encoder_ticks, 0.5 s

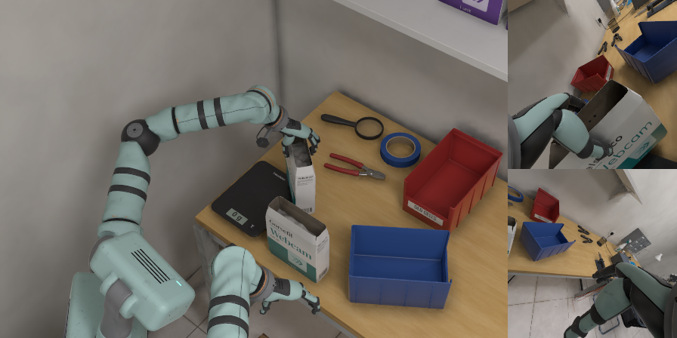R joints 157 44 -90 101 -109 100 -122, 465 41 331, 0 0 -100, 100 0 0, 81, tips 13 -10 103, 18 89 104, 3 89 105. L joints -40 107 65 82 123 -71 23, 534 556 206, 0 0 -100, -100 -7 0, 49, tips 13 -7 105, 18 -68 106, 4 -69 106. Torso joints 105. Camera 445 -734 1674, -2 65 -76, 100 -6 -7
3834,2551,1024,3198,809,3191,654,81,13,-10,103,18,89,104,3,89,105,1598,3261,2783,2977,3444,1239,2304,49,13,-7,105,18,-68,106,4,-69,106,105

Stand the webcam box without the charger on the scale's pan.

3835,2552,1024,3198,809,3192,654,81,13,-10,103,18,89,104,3,89,105,1566,3102,2898,3159,3296,1099,2617,33,14,-36,99,18,-51,102,4,-58,103,105
